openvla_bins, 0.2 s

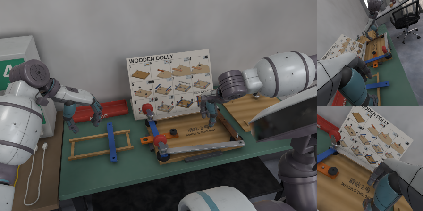R 208 55 1071, 3 82 56, -21 -55 81, 42, tips 21 27 153, 30 89 155, 6 89 155. L -258 67 899, 3 82 57, -83 34 -45, 50, tips 21 -23 153, 30 -93 155, 6 -93 154. Base. Camera 771, -3 -82 -57

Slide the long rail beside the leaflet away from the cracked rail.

120 116 145 128 127 127 90 128 128 128 128 128 128 128 128 128 128 128 128 128 128 128 107 128 128 128 128 128 128 128 128 128 128 128 128
